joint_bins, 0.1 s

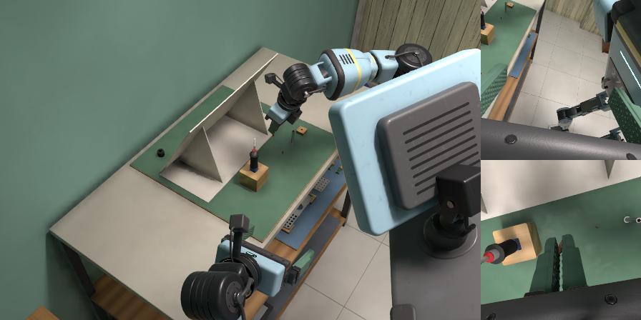R joints -6 101 42 113 -95 82 -121, 476 -472 165, 29 -14 -95, -45 -89 -1, 5. L joints 108 29 -38 99 -51 88 -25, 411 58 383, -36 -80 -48, -93 36 10, 110. Torso joints 380. Base. Camera 391 525 1103, 12 -67 -73, -98 -18 0

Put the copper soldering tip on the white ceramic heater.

130 140 131 124 138 128 124 1 128 128 128 128 128 128 128 255 128 128 128 128
